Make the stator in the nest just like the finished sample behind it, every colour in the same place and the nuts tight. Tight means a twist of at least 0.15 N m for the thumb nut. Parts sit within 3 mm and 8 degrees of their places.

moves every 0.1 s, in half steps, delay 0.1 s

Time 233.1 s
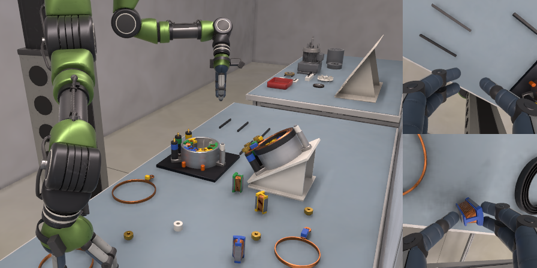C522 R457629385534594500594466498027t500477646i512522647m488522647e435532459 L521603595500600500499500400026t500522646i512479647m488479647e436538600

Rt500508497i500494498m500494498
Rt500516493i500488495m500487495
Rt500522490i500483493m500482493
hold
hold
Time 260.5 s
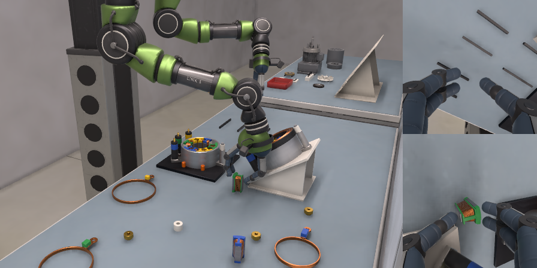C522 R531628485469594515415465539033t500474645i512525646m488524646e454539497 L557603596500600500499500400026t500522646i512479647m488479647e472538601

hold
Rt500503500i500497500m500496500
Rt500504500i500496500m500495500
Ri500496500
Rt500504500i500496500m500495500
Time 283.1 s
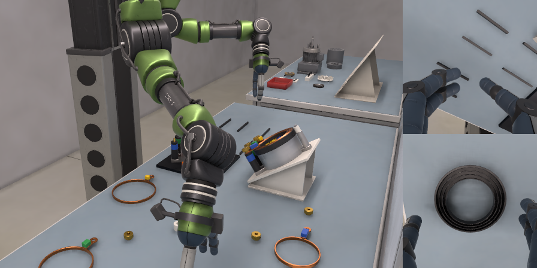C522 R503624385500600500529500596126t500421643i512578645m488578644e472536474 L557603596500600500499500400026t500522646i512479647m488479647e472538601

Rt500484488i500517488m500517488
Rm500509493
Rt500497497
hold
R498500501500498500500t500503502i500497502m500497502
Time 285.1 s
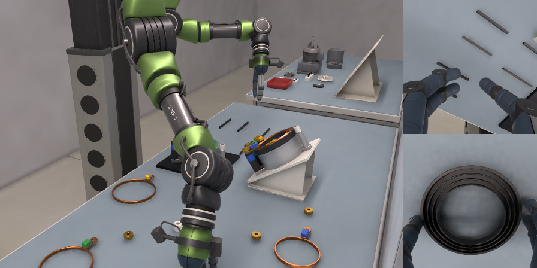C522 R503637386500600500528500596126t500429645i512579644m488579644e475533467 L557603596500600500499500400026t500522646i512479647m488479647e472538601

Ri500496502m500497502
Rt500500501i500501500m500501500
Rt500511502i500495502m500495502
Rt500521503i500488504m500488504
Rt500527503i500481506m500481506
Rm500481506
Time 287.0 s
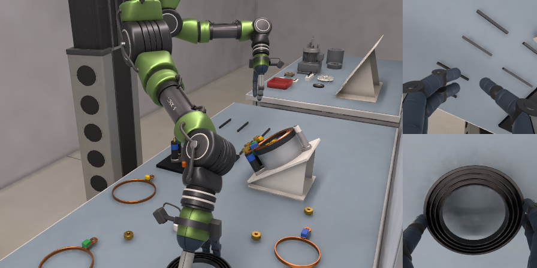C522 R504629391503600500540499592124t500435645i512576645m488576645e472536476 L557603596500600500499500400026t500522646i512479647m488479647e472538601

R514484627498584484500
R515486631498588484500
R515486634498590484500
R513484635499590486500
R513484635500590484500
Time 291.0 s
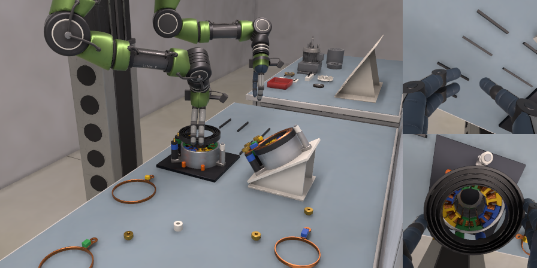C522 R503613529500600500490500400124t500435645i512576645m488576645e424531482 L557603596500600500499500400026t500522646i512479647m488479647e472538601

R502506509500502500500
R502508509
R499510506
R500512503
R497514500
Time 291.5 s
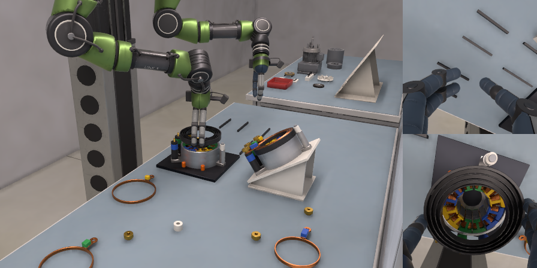C522 R503614530500600500489500401124t500435645i512576645m488576645e426531481 L557603596500600500499500400026t500522646i512479647m488479647e472538601

R499514498
R499514498
R498514501t500526503i500482506
R498516501
R498514501
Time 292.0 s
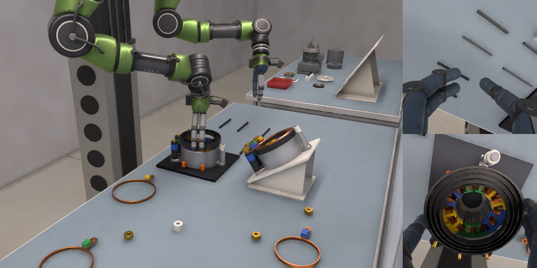C522 R503618530500600500489500401124t500435645i512576645m488577645e427532482 L557603596500600500499500400026t500522646i512479647m488479647e472538601

R500514500
R499514498
R500514500
R500514500
R498510501
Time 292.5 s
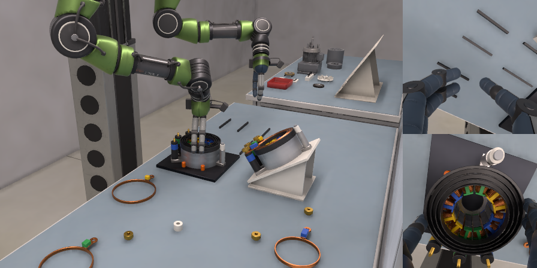C522 R503621530500600500490500401124t500435645i512576645m488577645e428532482 L557603596500600500499500400026t500522646i512479647m488479647e472538601

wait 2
Rt500521503i500484505m500483505
Rt500509502i500494503m500493503
Rt500499500i500501500m500501500
R499502498t500498500i500502499m500502499
Rt500497500i500502498m500502498
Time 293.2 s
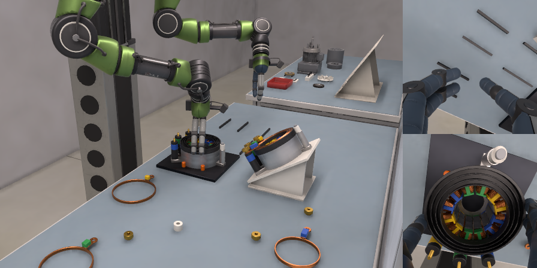C522 R503622530500600499490499401126t500433645i512579645m488579644e428532482 L557603596500600500499500400026t500522646i512479647m488479647e472538601

Rt500497500i500503497m500503497
Rt500487497i500507495m500507495
Rt500487497i500504498m500505498
Rt500491497i500500501m500501500
Rt500498499i500496503m500496503
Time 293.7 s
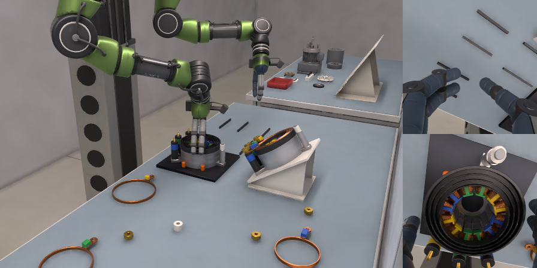C522 R503622530500600500489500401126t500420643i512584641m488585640e428532482 L557603596500600500499500400026t500522646i512479647m488479647e472538601

Rm500495503
R498496501
R498492501
R500480500
R500466500500498500500t500501501i500496502m500497502
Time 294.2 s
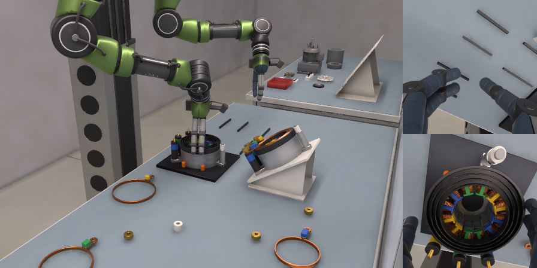C522 R503621530500600500490500401126t500419642i512580644m488580643e428532482 L557603596500600500499500400026t500522646i512479647m488479647e472538601

R500456497499490498500t500509503i500487503m500489503
R501450494495478497500t500511503i500486503m500487503
R502454486491460495500t500510502
R502460480485442494500t500512501i500487500m500488500
R503468475482426494500t500513500i500488500m500488500
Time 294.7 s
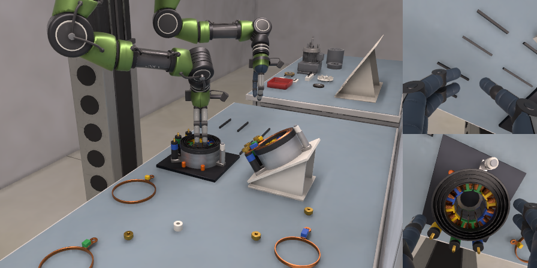C522 R504612529503600497504497400119t500431645i512566647m488567647e426531482 L557603596500600500499500400026t500522646i512479647m488479647e472538601

R500472472482418494500t500512500i500489500m500488500
R498478468483414495500t500511500i500488500m500488500
R493482465483412495500t500512500i500488500m500488500
R488486463483412498500t500512500i500488500m500488500
R484490464483412498500t500512500i500488500m500488500
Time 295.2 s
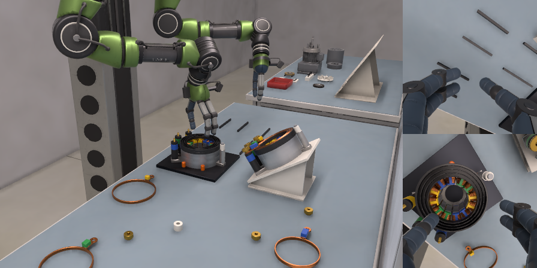C522 R504607522512599489559484421080t500450646i512547647m488548647e429532483 L557603596500600500499500400026t500522646i512479647m488479647e472538601

R481496464484412500500t500512500i500488500m500488500
R477502465484410500500t500512500i500488500m500488500
R475508466486410501500t500512500i500488500m500488500
R474514467486410501500t500512500i500488500m500488500
R475520469487412503500t500509500i500493500m500492500
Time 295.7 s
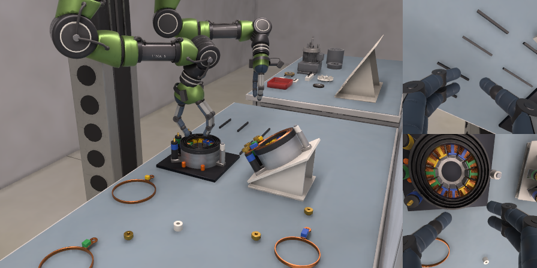C522 R500607515520597489594477473045t500468646i512530647m488530647e428532481 L557603596500600500499500400026t500522646i512479647m488479647e472538601

R475522469487412503500t500506499i500496499m500496499
R474522467487412506500t500502500i500498500m500498500
R474520464487412506500t500504499i500497499m500497499
R469516458489414512500t500511497i500491498m500491498
R464510449491416515500t500501500i500500501m500500501
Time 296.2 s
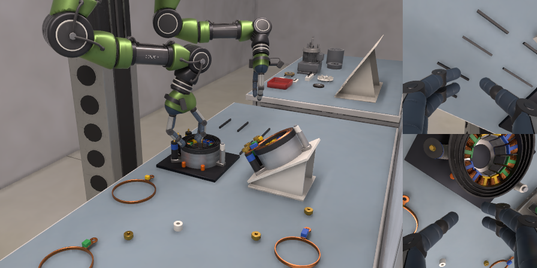C522 R495612508523597495591480535029t500477645i512523646m488523646e427531477 L557603596500600500499500400026t500522646i512479647m488479647e472538601

R454504437493422521500t500506498i500495499m500495499
R445498428495428522500t500496502i500502501m500501501
R436496426496434527500
R434494430497440525500m500502501
R445494444497454522500
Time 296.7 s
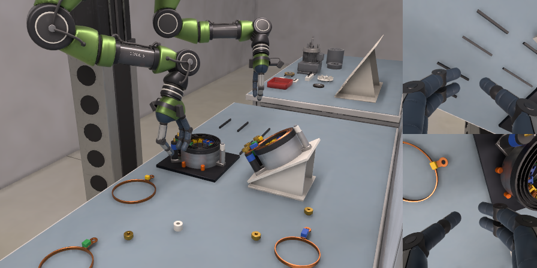C522 R485612495509600501562494578024t500479645i512520646m488520646e417526477 L557603596500600500499500400026t500522646i512479647m488479647e472538601

R460496463497468515500
R478496479497482510500
R490498490
hold
hold
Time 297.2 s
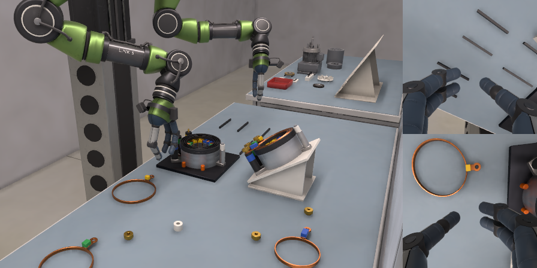C522 R478612488500600501547500588026t500478646i512521646m488521647e410523480 L557603596500600500499500400026t500522646i512479647m488479647e472538601

hold
hold
B493502500
B480506500
B468510499
B466511499
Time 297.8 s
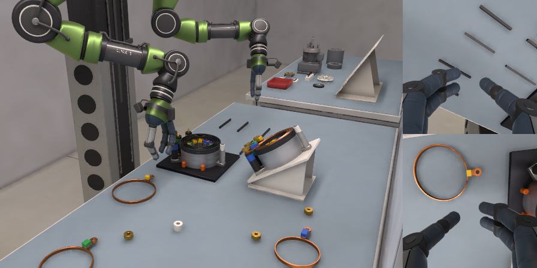C522 R475612490499600501547500588026t500478646i512521646m488521647e407523482 L553603598499600500499500400026t500522646i512479647m488479647e469538603

B473509499
B487504500
hold
hold
hold
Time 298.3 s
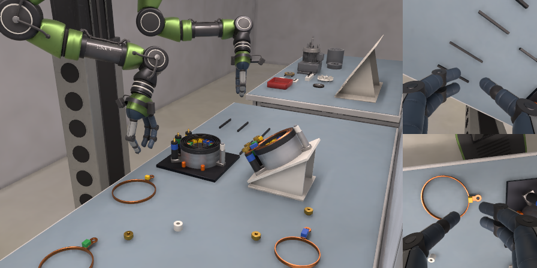C522 R464611497500600500547500588026t500478646i512521646m488521647e397523489 L542602605501600499499499400026t500522646i512479647m488479647e459538609

hold
hold
hold
hold
hold
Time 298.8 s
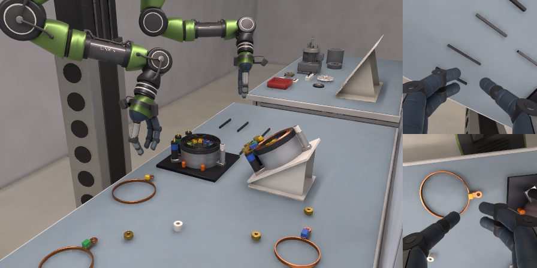C522 R464611496500600500547500588026t500478646i512521646m488521647e397523488 L543603604500600500499500400026t500522646i512479647m488479647e459538609

hold
hold
hold
hold
hold
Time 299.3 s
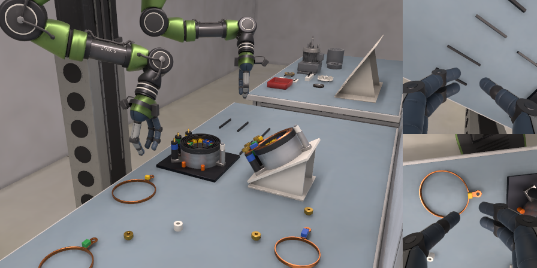C522 R465612496500600500547500588026t500478646i512521646m488521647e397523488 L544603604500600500499500400026t500522646i512479647m488479647e459538609

R497504502 L497504502
R498518501e500518500 L498518501e500518500
R500536500e500536500 L500536500e500536500
R502554499e501552502 L502554499e500550500
R500562500e501556502 L500562500e500554500
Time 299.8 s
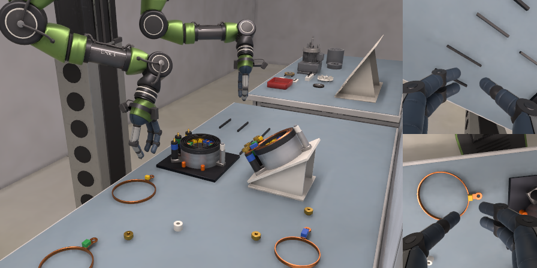C522 R465615496500600500547500588026t500478646i512521646m488521647e397525488 L543607604500600500499500400026t500522646i512479647m488479647e459540609

R500562500e503556500 L500562500e500554500
R498552501e500554500 L498552501e500554500
R500534500e496544498 L500534500e500548500
hold
hold
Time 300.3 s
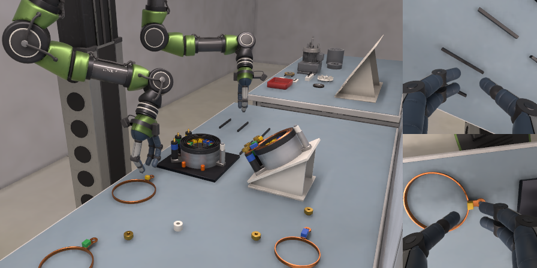C522 R465626496500600500547500588026t500478646i512521646m488521647e397536488 L544617604500600500499500400026t500522646i512479647m488479647e459551609

hold
hold
R498518501
R497532502
R497540502500502500500
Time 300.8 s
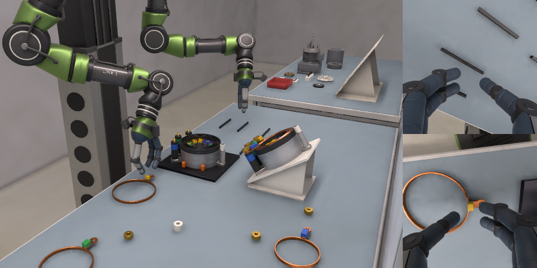C522 R465628496500600500547500588026t500478646i512521646m488521647e397538488 L544617604500600500499500400026t500522646i512479647m488479647e459553609

R498538501
R500530500
R500522500 L498500501
R498514501
hold
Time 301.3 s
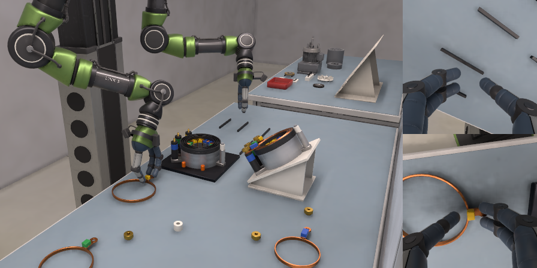C522 R465634496500600500548500588026t500478646i512521646m488521647e400540489 L544617604500600500499500400026t500522646i512479647m488479647e459553609

hold
Rt500505500i500496500m500496500
Ri500495500m500495500
Rt500506500m500495500
Rt500506500i500495500m500495500
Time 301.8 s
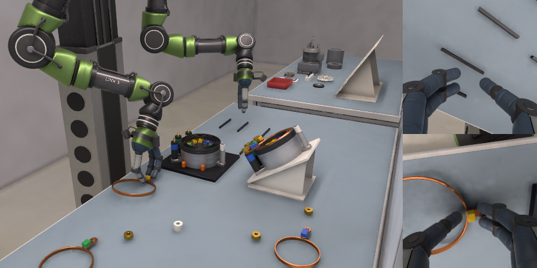C522 R465635496500600500548500588019t500482646i512518647m488519647e400540489 L543618604500600500499500400026t500522646i512479647m488479647e459553609

Rt500506500i500495500m500495500
Rt500506500i500495500m500495500
Rt500506500i500495500m500494500
Rt500500499i500495500m500494500
Ri500495500m500497500
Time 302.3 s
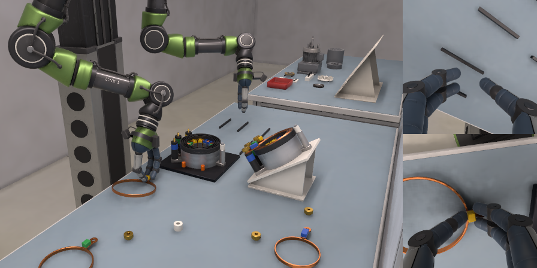C522 R465635496500600500548500588006t500489646i512512647m488512647e400540489 L543618604500600500499500400026t500522646i512479647m488479647e459553609

Rt500505498i500498499m500498499
Rt500512496i500497498m500496498
Rt500516494i500494497m500493497
Ri500492496m500491496
Ri500491496
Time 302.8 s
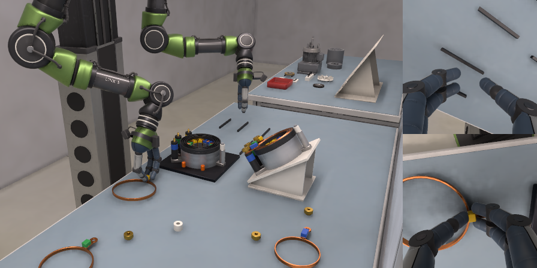C522 R464635496500600500548500588002t500491645i512511646m488511647e400540489 L543618604500600500499500400026t500522646i512479647m488479647e459553609

Rm500490496
R500500500
Rm500491496
hold
hold
R500496500
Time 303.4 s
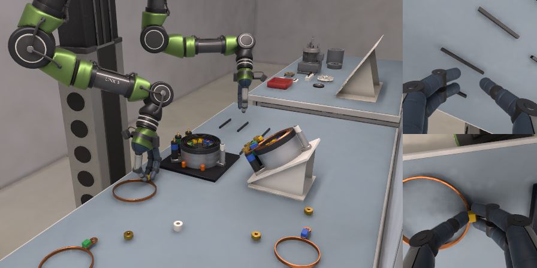C522 R465635496500600500548500588002t500491645i512511646m488510646e400540489 L543617604500600500499500400026t500522646i512479647m488479647e459553609

R500490500
R501476502
R502462503500496500500
R513450510500488500500
R530440522500478500500
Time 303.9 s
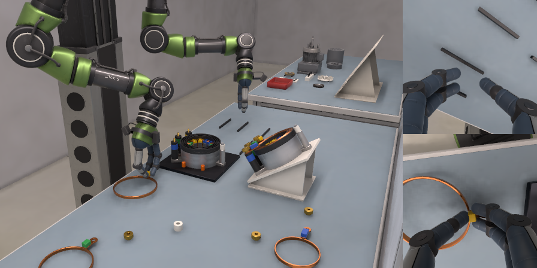C522 R465631496500600500547500588002t500491645i512511646m488510646e399539488 L543618604500600500499500400026t500522646i512479647m488479647e459553609

R556432542499462498500
R577426561499446498500
R588424581500434497500
R592426596500426497500
R586434611500424497500
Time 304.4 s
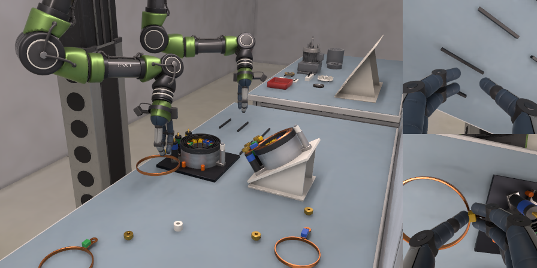C522 R478617507501600500516499599002t500491645i512511646m488510646e407542480 L543617604500600500499500400026t500522646i512479647m488479647e459553609

R576444621500422497500
R564460631499426498500
R550476634498432501500
R536496619498446501500
R523508597500458503500
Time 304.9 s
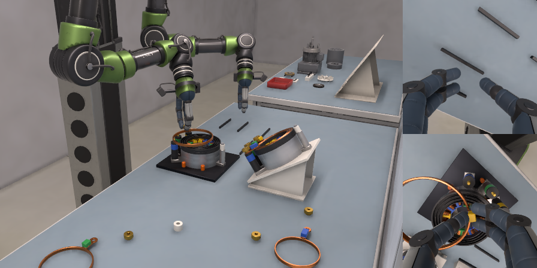C522 R493608532501600500464500593002t500491645i512511646m488510646e428549482 L544618604500600500499500400026t500522646i512479647m488479647e459553609

R513514561500474503500
R505514532
hold
hold
hold
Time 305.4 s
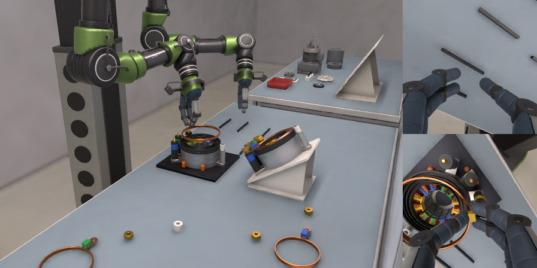C522 R495610542500600500451500587002t500491645i512511646m488510646e436552488 L544618604500600500499500400026t500522646i512479647m488479647e459553609

hold
R499500498500502500500
R500504497499508506500
R502508496499510508500
R502510499499508506500
R499512498
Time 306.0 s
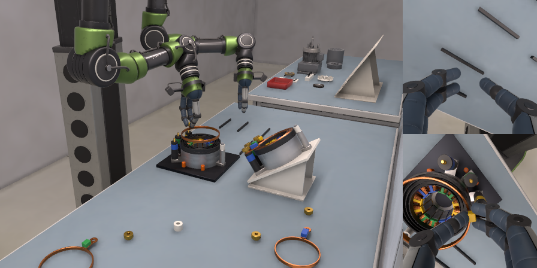C522 R495611542497600500454499589002t500491645i512511646m488510646e437552489 L544618604500600500499500400026t500522646i512479647m488479647e459553609

R499514498
R499514498
R499514498
R497514500
R497514500
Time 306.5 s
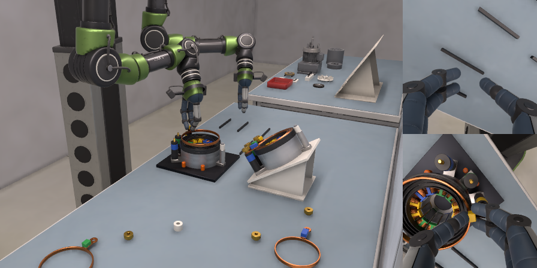C522 R496614542496600500455499589002t500491645i512511646m488510646e437552490 L544618604500600500499500400026t500522646i512479647m488479647e459553609

R498514501
R500514500
R500514500
hold
R497504500
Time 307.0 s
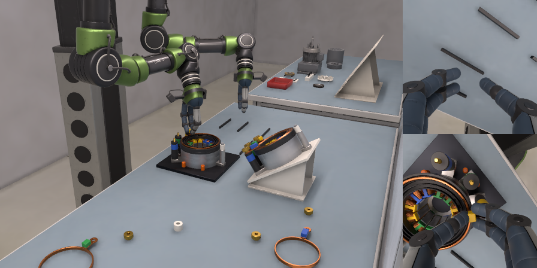C522 R496617542496600500455499589002t500491645i512511646m488510646e437552490 L544618604500600500499500400026t500522646i512479647m488479647e459553609

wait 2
Rt500511495i500493497m500493497
Rt500505498i500496499m500497499
Rt500498500i500501500m500501500
Rt500495501i500503501m500503501
Rt500494501m500503501
Rm500503501
Rt500498500i500503502m500504501
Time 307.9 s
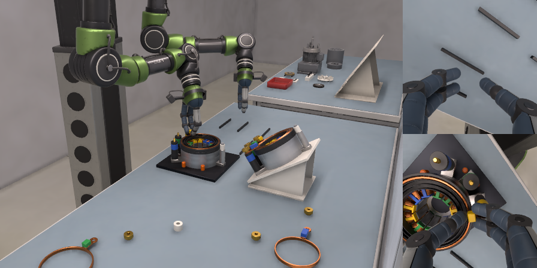C522 R496617542496600500455499589008t500486646i512511646m488511646e437552490 L544618604500600500499500400026t500522646i512479647m488479647e459553609

R499498498i500504502
R499492498m500504501
R499480498500502500500
R502470493502508499500t500493500i500511501m500511501
R509464480505520496500i500509500m500509500
R519466459508536491500t500494500i500505499m500505500
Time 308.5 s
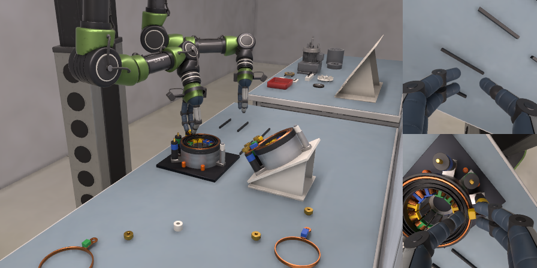C522 R496615542496600500456498590015t500484646i512516648m488517647e437552490 L544618604500600500499500400026t500522646i512479647m488479647e459553609

R527474435513556487500
R536484417513572484500
R539492405515582483500
R538500403513588484500
R535506400514592486500
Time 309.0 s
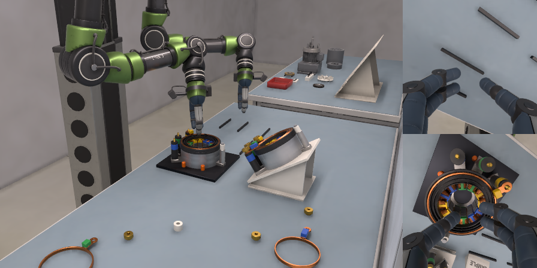C522 R502610529506599508493492599026t500478646i512521647m488522647e429551490 L544618604500600500499500400026t500522646i512479647m488479647e459553609

R532512403513592487500
R529518405511592488500
R523524407511592491500
R517530409512594493500
R507534413513594494500
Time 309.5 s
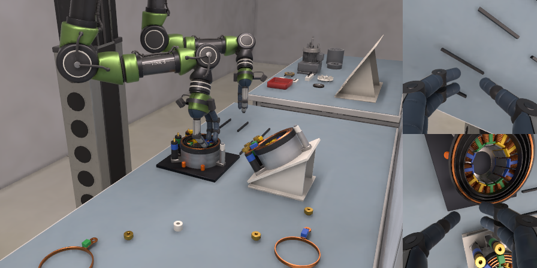C522 R509613509521597509554481582026t500478646i512521647m488522647e424551498 L544618604500600500499500400026t500522646i512479647m488479647e459553609

R495536417512594496500
R485536420513594497500
R477534423513594497500
R473530427512594498500
R468528431512592498500
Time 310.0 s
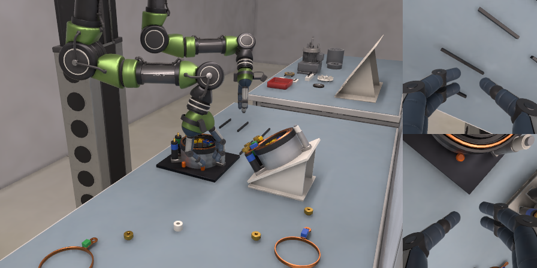C522 R509620492528596503592473528026t500478646i512521647m488522647e425551506 L544618604500600500499500400026t500522646i512479647m488479647e459553609

R465524433512592498500
R460522434513592500500
R464516445510580500500
R474508464506552501500
R486504483503526500500
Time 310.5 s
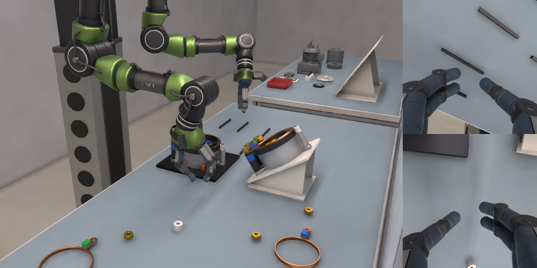C522 R502625478527596493589472465026t500478646i512521647m488522647e427551513 L544618604500600500499500400026t500522646i512479647m488479647e459553609

hold
hold
hold
R485502481503530500500
R470504462507558499500
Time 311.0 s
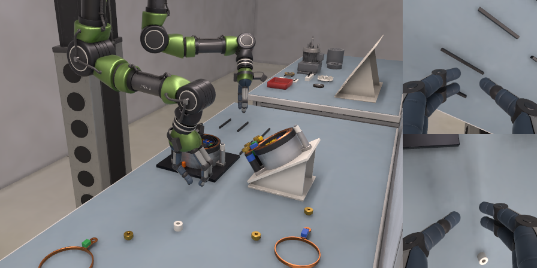C522 R501626476526596491585473454026t500478646i512521647m488522647e428551515 L544618604500600500499500400026t500522646i512479647m488479647e459553609

R456506448510582500500
R449506443513590500500
R447504443511592501500
R447502443510594500500
R445500444510594500500
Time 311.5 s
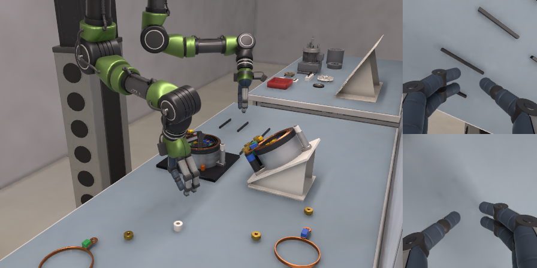C522 R493627466520597486551478417026t500478646i512521647m488522647e432551519 L544618604500600500499500400026t500522646i512479647m488479647e459553609

R444498445510594500500
R442498447510594500500
R441498445509594498500
R441498445509594498500
R438496445509594498500
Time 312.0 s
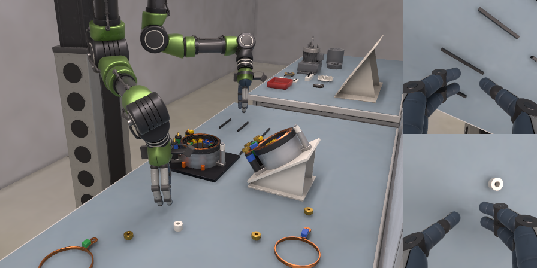C522 R481627454509598483487485402026t500478646i512521647m488522647e438551523 L544618604500600500499500400026t500522646i512479647m488479647e459553609

R438496445509592498500
R436494446509592498500
R435494444508594497500
R435494444508594497500
R434494443508594497500
